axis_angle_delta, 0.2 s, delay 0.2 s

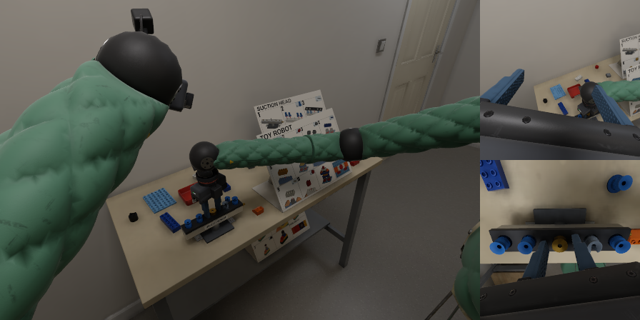R 750 206 90, 0 0 -100, 14 -99 0, 38. L 659 345 531, 88 -33 -35, -45 -82 -36, 110. Base. Camera 183 506 660, 68 -52 -52, -63 -77 -6

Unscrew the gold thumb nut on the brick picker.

right position: 0.0 0.0 -0.2; rotation: -0.54 -0.66 -0.52 0.1; gripper: 0.0
left position: 0.0 0.0 0.0; rotation: 0.61 -0.79 -0.02 0.1
base: 0.0 0.0 0.0
